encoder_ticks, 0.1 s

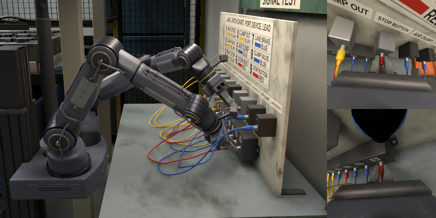R joints 2 30 -11 88 36 28 -36, 639 -253 63, 63 33 -70, 0 -91 -42, 13. L joints -28 70 60 38 -91 71 68, 640 -215 194, 64 -26 -72, 1 -94 34, 14. Torso joints 379. Base. Camera 360 -1406 532, 4 96 -28, 100 -4 0
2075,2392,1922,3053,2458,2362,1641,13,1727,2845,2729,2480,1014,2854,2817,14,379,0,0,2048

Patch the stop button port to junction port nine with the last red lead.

2079,2391,1927,3057,2463,2356,1633,25,1725,2845,2730,2475,1015,2856,2813,24,379,0,0,2048
